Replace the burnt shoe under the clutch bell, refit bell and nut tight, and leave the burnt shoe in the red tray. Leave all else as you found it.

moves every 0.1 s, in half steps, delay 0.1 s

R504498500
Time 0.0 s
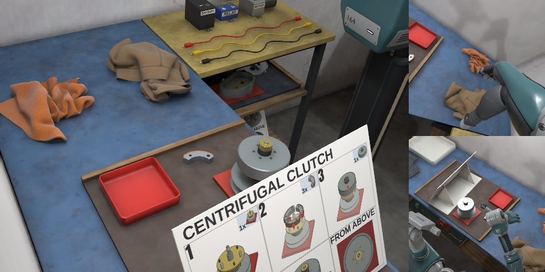C540 R506596505500600500411500455096t515488623i521606624m504606625r487607622l472604602e521595584

hold
Ri501500500r500489501l500498501
R502500498i502500500m501500500r500458494l502476507
Ri502500500m502500500r502437467l506446496
Rr503450448l507439468
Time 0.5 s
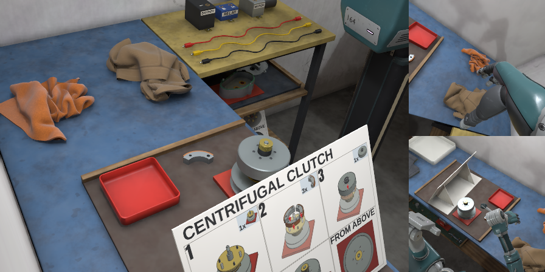C540 R506596505500600500411500455096t515488623i523605624m504606625r487577620l473589608e521595584

Rr502477457l505462455
Rl501489465
Rl500500486
Rr500500498l500502495
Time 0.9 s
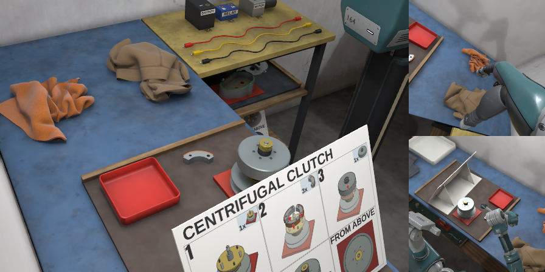C540 R506596505500600500411500455096t515488623i523606624m506606625r490539571l478538564e521595584

Rr500500498l500501497 B503501505
Rr500500498 B512504519
Rr500500498l501500499 B525508537
Rl501500499 B536513554
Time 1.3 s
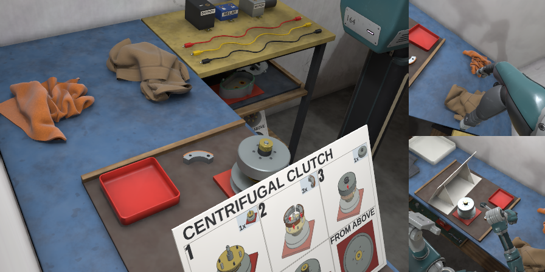C540 R505596500500600499412500453096t515488623i523606624m506606625r490539568l478539560e519595581

B543516565
Rr500501499 B546517570
B544516568
Rr500501499 B538514559
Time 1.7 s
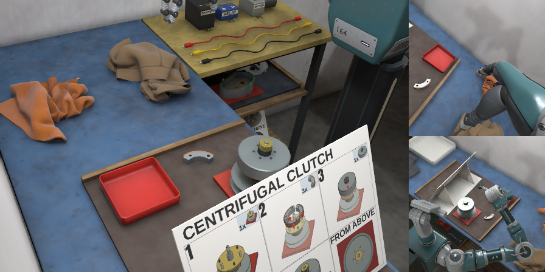C540 R499597462501600500422501437096t515488623i523606624m506606625r490540567l479539560e500595547

B529511544
B517506526
hold
hold
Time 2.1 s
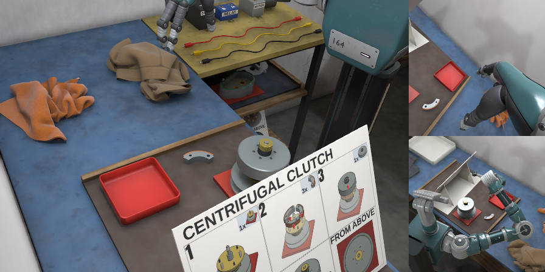C540 R500597438500600500430500429096t515488623i523606624m506606625r490540566l479539560e490595520

hold
hold
R501502492
hold
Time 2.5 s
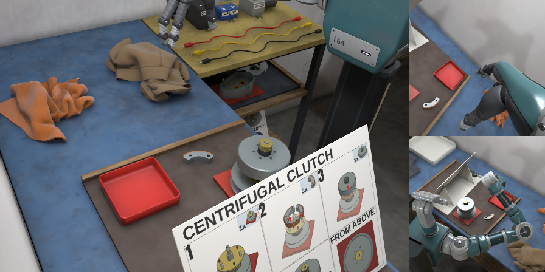C540 R500596441500600500429500429096t515488623i523606624m506606625r490540566l479539560e490595520

hold
hold
R516506493500498500500t500502501i500495501m500498500
R529518482500494500500t500507501i500489501m500492500
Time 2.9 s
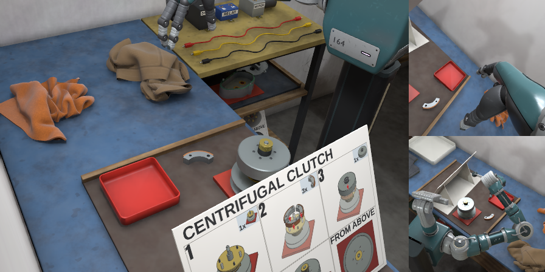C540 R500596440500600500429500429096t515488623i523605624m506606625r490540566l479539560e490595520

R552538466500490500500t500511501i501486501m500488500
R571552457500486500500t500513501i501488500m500488500
R591564448500482500500t500512500i500489500m500488500
R598570443500480500500t500512500i500489500m500488500e504480466
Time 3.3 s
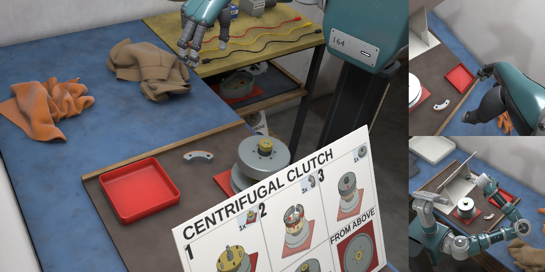C540 R511605433500600500435500424075t515501625i524589626m506593625r490540566l479539560e490598514

R602574441500478500500t500512500i500488500m501488500
R600572441500476500500t500512500i500490500m501488500
R600576439500470500500t500510500i500495500m500495500
R592568439498464500500t500502500i500497500m500495500
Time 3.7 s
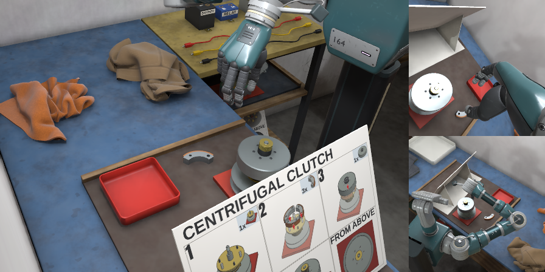C540 R531620421500600501448501414046t515515625i524575626m507578625r490540566l479539560e492598503

R567550457498448500500t500502500m500497500
R540530475498434498500i500498500m500498500e501540512
R513512491498440498500t500509499i499495499m500496499r500500498l500500498e496530526
R502504498498458500500t500501500i500499500m500499500r500500499l500499500
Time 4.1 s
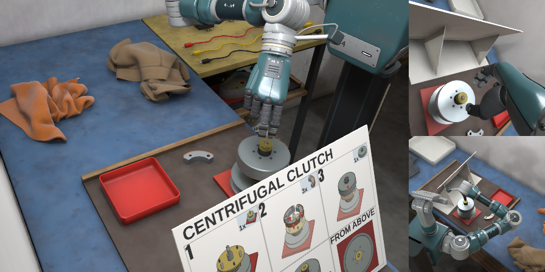C540 R543629413500600501484501401040t515519625i524573626m506575625r490540566l479539560e495606495

R500498500498480500500t499500500i500502500l500500501
R502498500500492500500t500497500r500500501l500500501
Rt500499500
hold
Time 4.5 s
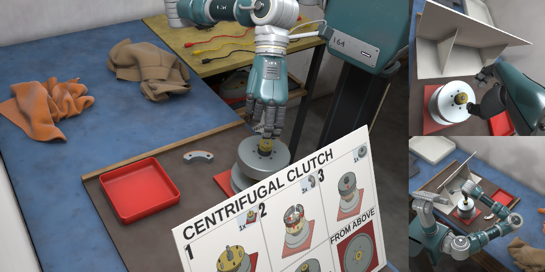C540 R543629412500600500498500400039t515520624i524574625m507573625r490540566l479539560e494608498

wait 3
R506498500
hold
hold
R502500502
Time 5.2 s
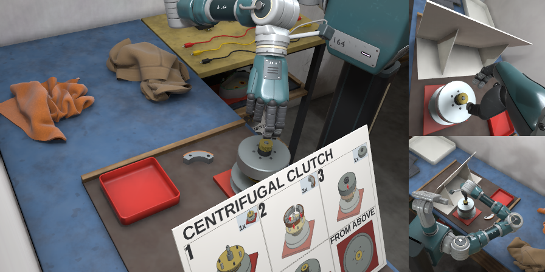C540 R543629412500600500498500400039t515520624i524574625m507573625r490540566l479539560e494608498

hold
hold
R504500500500512500500
R502504500500528500500
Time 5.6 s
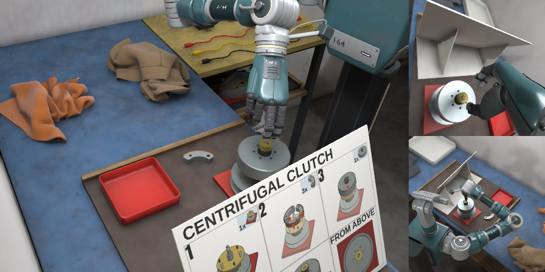C540 R543629413500600500497500400039t515520624i524574625m507573625r490540566l479539560e494608498

R504506500500554500500
R504510500500576500500
R506510502500594502500e523474432
R506512502502602502500e523430428
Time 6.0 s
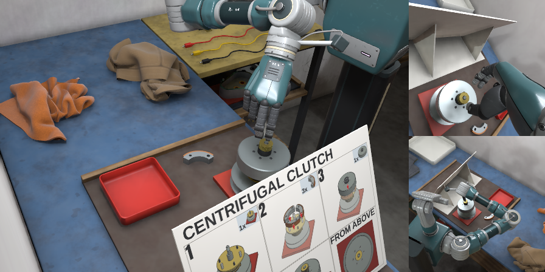C540 R543631413501600500457500410039t515520624i524574625m507574625r490540566l479539560e496607492

R504510502500606502500
R502510504500608502500
R502514504502608500500
R502510502502608502500e556336444
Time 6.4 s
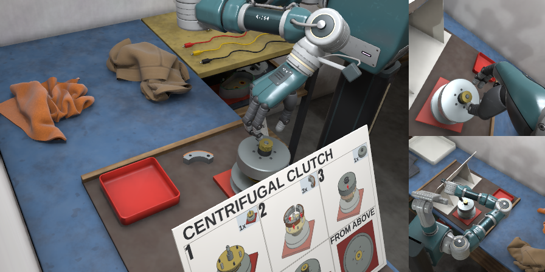C540 R543633413501600499407500462039t515520624i524574625m507574625r490540566l479539560e502598477

R502510502502602502500e567344451
R502506502500592502500e563394461
R504508502500568500500e546446473
R502504500500544500500e531464484
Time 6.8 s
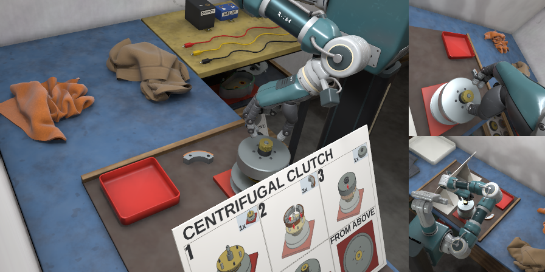C540 R543636414500600500404500528039t515520624i524574625m507574625r490540566l479539560e514571467

R502502500500522500500
hold
hold
hold
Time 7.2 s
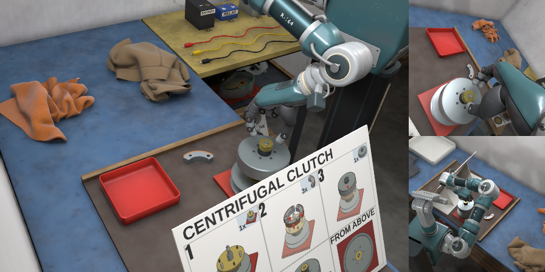C540 R543636413500600500409500542039t515520624i524574625m507574625r490540566l479539560e518566464

R504506500500506500500e506498496
R504514498500512500500e513494491
R504522498500522500500e519492487
R504526500500526500500t500503500i500497500m500497500e521492485
R504524500500522500500t500505500i500495500m500495500e519492487
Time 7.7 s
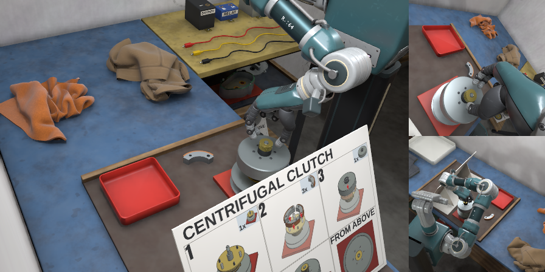C540 R543638413500600500412500547039t515520624i524574625m507574625r490540566l479539560e520565463

R502516500500516500500t500505500i500495500m500495500e513494491
Rt500504500i500495500m500495500
Rt500504500i500495500m500495500
R502500502t500504500i500495500m500495500
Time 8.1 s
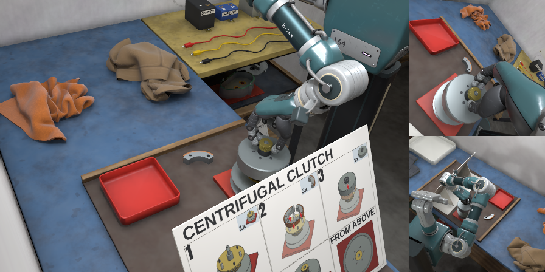C540 R544642413500600500420500559028t515525624i524568625m506568625r490540566l479539560e523564461

Rt500504500i500495500m500500499
Rt500501500i500499500m500499500
Rt500508498i499497499m500495498r500500499l500500499
Rt501514496i499494498m499492498r500500497l501500497
R502500502500474500500t501510497i499495498m499494498
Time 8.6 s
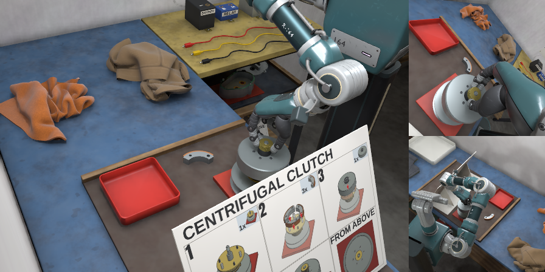C540 R544642413500600500420500559023t515527625i524565626m507566626r490540566l478539559e523564461

R502500502500426500500t501511497i499494498m500494498r500500497l501501497
R500500502500388500500t500513496i499493498m500493497r500500497l501500497e473472542
R502498502500374500500l500500498
R502498500500372500500t500515496i499493498r500500497l500500498e449478572
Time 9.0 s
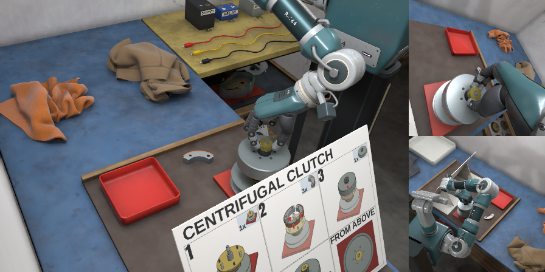C540 R544643413500600500400500509022t516528624i523564625m506565625r490540561l479540555e520561465

R502498500500372500500t500517495i499492498m500492497l500500498
R502498502500374500500t500519494i499491497m500491497r500501497l500501498e435498597
R502498502498374500500l500501498
R502498502498378500500r500501498e441516604
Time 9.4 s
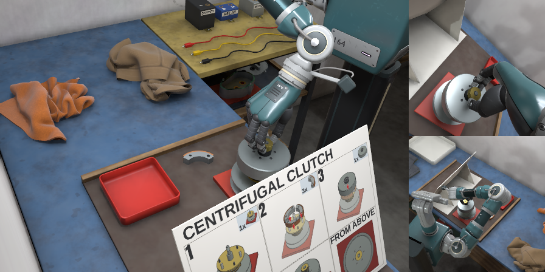C540 R544643413500600501430501428021t516528624i524564625m506564625r490540558l479540553e509558481

R502498502500386498500r500501498l500501499
R502500500500396498500e478496564
R502500500500414498500
R502498500498430498500i498490497r499502499l500501499
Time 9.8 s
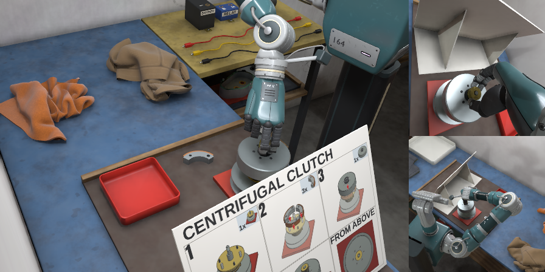C540 R544642413500600501501501400021t515529624i524564625m506565625r490541556l478541551e501560499

R502498498498438498500e481532519
R502498498498438498500e465576518
R502498498500432500500e457614515
R502498500500426500500e464634503
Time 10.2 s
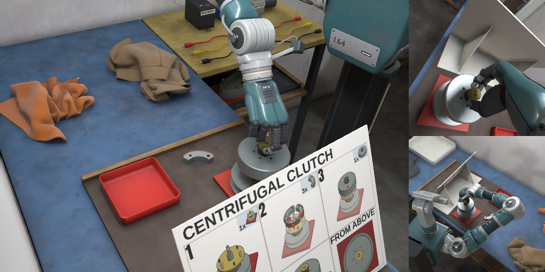C540 R544642413500600500539500408021t515528624i524564625m506565625r490543556l478542551e497565503

R502498500500422500500e479632485
R502498500500412500500e496616464
R502500498500394500500
R504500498500380500500
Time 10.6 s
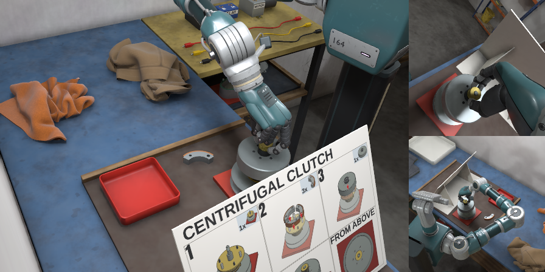C540 R544642413500600500586500449021t515529624i524564625m506565625r490543556l478542551e493590501

R504500498500374500500e541526397
R504500500502372502500e551498392
R504500500502372502500e559484394
R504500500500370502500e563478401
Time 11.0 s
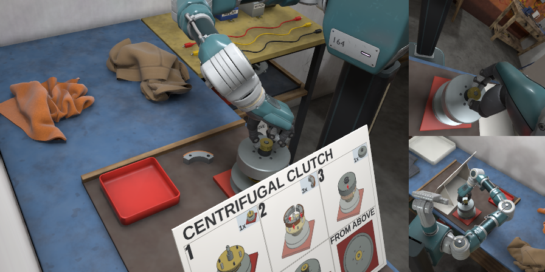C540 R544642413501600500595500533021t515529624i524564625m506564625r490543556l478542551e499596482

R506500500500370502500e566448413
R504500500500370504500e569418425
R504498500500372504500e566418439
R504498500502398504500t499509498i499495499m500496499e550442462
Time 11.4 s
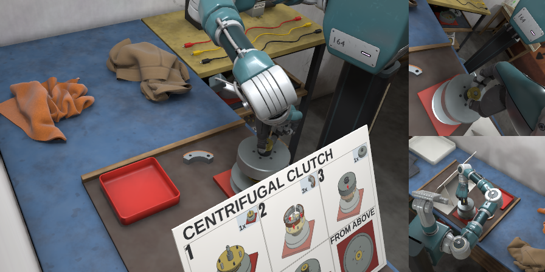C540 R544642413501600499534500594021t516528624i524564625m506564625r490543556l478542551e512587465

R502498500502444504500t499500500i500499500m500499500
R502500500500508504500t499499500i500501500m500501500
R502500500500570502500t499499500i500501500m500502500e483508515
R502500500500610502500t499498500i500502500m500502500
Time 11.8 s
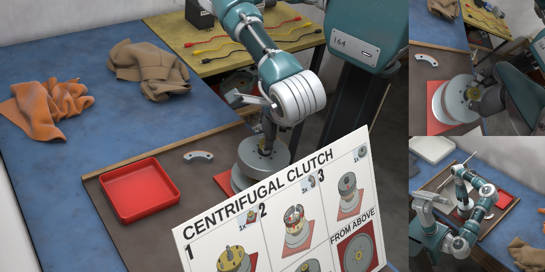C540 R544642413501600500511500599024t516526624i524566625m506565625r490543556l478542551e517580461

R500498502500626502500t500497500i500502500m500503500e450504554
R500500502500628502500t500493500i499507500m500507500r500498504l501498503
R500498502500628500500t500495500i500506500r500499504l500499503e438494587
R500500502500628500500m500505500r500498507l500499503
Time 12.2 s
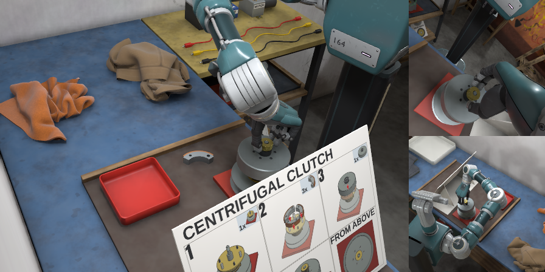C540 R544642413500600500582500557034t516522624i524571626m506571625r490542558l478541552e508581470

R500500502500628500500l501497504e449474602
R502500500498628500500r500500504l501498504
R502498500498628502500r500500502e478440592
R504498502498622502500r500500502l501500502e501416570
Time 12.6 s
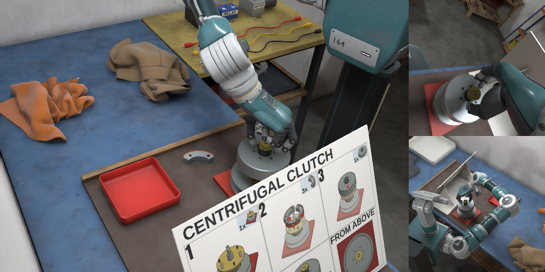C540 R544642413500600501596500471039t515520624i524573625m506574625r490541564l479539557e498576490

R504498500498612500500e531384542
R506498500498600500500r500500501l500500502
R504498502498570500500r500500501
R502498502498538502500
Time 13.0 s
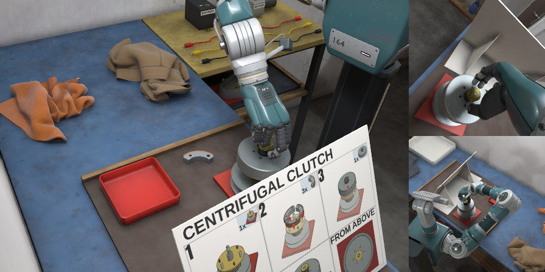C540 R544642413501600501550500413039t515520624i524573625m506574625r490541565l479539559e504554498

R500502502500520502500
R500500502500518502500
R504500502500518500500
R504498502500518500500
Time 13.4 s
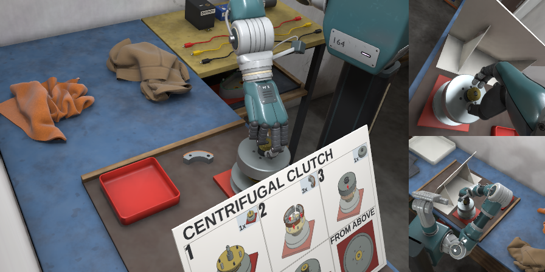C540 R544642413500600500535500406039t515520624i524573625m506574625r490541566l478539560e514542495

R502500500500516502500e535474484
R500500500500516502500e525480488
R502500502500516500500e516490493
R502500502500518500500e508494497
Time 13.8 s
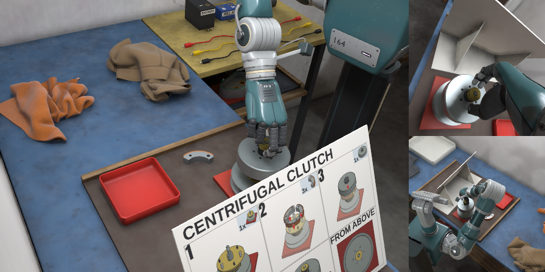C540 R544642413500600500524500403039t515520624i524573625m506574625r490541566l478539560e522535492

R506502502500518500500e484512505
R506500500500518500500e459530515
R502500500500520500500
R502498500500520500500
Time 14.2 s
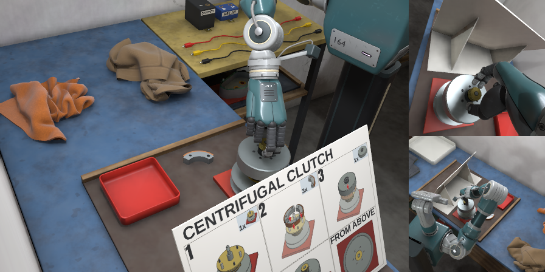C540 R544642413500600500512500401039t515520624i524573625m506574625r490541566l478539560e519537493

R504500500500540502500
R504500500500572502500e487526481
R502498498500598500500
R504498498500610500500
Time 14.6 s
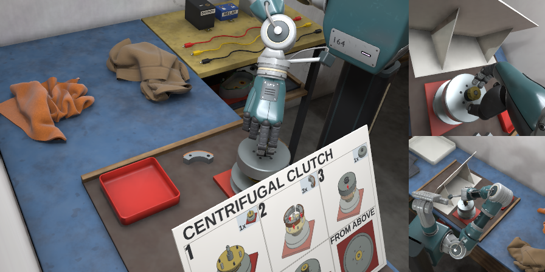C540 R544642413500600500475500403039t515520624i524573625m506574625r490541566l478539560e513543494

R506502500500618500500e523532420
R504502500500624502500e500572414
R500502502502628502500
R500502502502628500500
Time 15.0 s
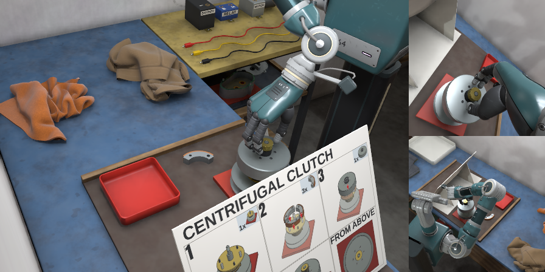C540 R544642413501600499412500453039t515520624i524573625m506574625r490541566l478539560e516550479

R506500502502628500500t500503500i500496500m500496500
R506500502502628500500t500505500i500495500m500495500
R504500502502616500500i500495500m500495500
R504502500502574500500t500504500i500495500m500495500e510534471
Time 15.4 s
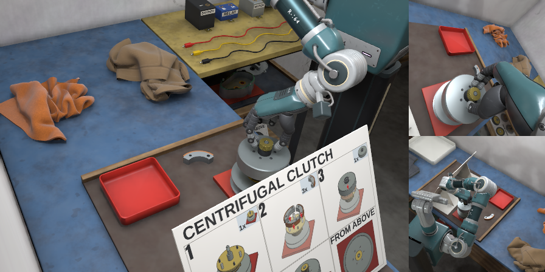C540 R544642413500600499408500539032t516523624i524569625m506570626r490541566l478539560e523558465

R502502500502532500500t499504500i500495500m500495500
R502500502i500495500m500495500
Rt500504500i500494500m500497500
Rt500501500i499499500
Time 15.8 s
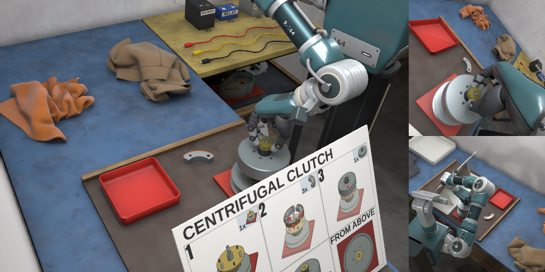C540 R544642413500600500420500559024t515526624i524565626m506565626r490541566l478539560e525562461

Rt501509498i499496498m500496498r500500499l501501499
Rt501516495i498492497m500492496r500500497l501500497
R502500500500470500500t501520494i498490497m500490496l501500497
R502500500500422500500r500500497l501500497
R502498500500386500500t501519494i499489497m500490496r500500497l501501497e469472544
